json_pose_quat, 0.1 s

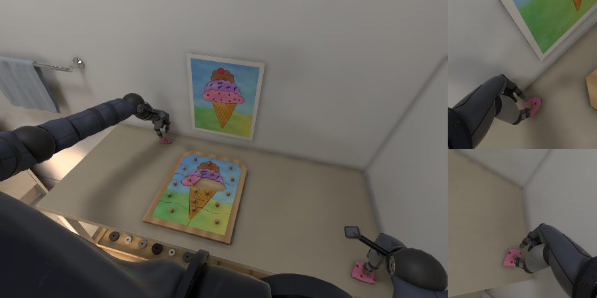R 371 -499 69, 0 0 -100, 89 -45 0, 11, tips 15 28 125, 15 65 126, 6 43 74, -10 40 66, -21 39 59. L 722 241 48, 0 0 -100, -98 17 0, 11, tips 15 -28 124, 15 -66 126, 6 -43 74, -10 -40 66, -21 -39 59. Base. Camera 62 -170 656, 71 16 -68, 25 -97 4
{"right": {"position": [0.371, -0.499, 0.069], "rotation": [0.001, 0.852, 0.523, 0.000], "gripper": 0.011, "thumb": [0.015, 0.028, 0.125], "index": [0.015, 0.065, 0.126], "middle": [0.006, 0.043, 0.074], "ring": [-0.010, 0.040, 0.066], "little": [-0.021, 0.039, 0.059]}, "left": {"position": [0.722, 0.241, 0.048], "rotation": [0.000, 0.643, -0.766, -0.002], "gripper": 0.011, "thumb": [0.015, -0.028, 0.124], "index": [0.015, -0.066, 0.126], "middle": [0.006, -0.043, 0.074], "ring": [-0.010, -0.040, 0.066], "little": [-0.021, -0.039, 0.059]}, "base": [0.000, 0.000, 0.000]}

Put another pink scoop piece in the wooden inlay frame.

{"right": {"position": [0.368, -0.511, 0.056], "rotation": [0.002, 0.867, 0.498, -0.004]}, "left": {"position": [0.722, 0.242, 0.048], "index": [0.015, -0.065, 0.126], "middle": [0.006, -0.043, 0.075], "little": [-0.022, -0.039, 0.059]}}
